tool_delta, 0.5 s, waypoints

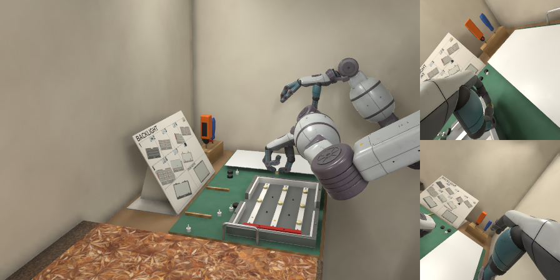R 381 325 1640, -37 93 9, -90 -38 21, 119, tips 21 -14 152, 30 130 154, 6 130 155. L 255 546 1409, -10 98 -18, 89 0 -45, 0, tips 24 -43 133, 27 -72 136, 9 -54 83. Base. Camera 599, 0 28 96, 100 1 0

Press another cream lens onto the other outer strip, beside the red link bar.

R501500500500500500500t500500500i500500500m500500500 L395506500506500531499t501494497i501506498m500499496 B500500500
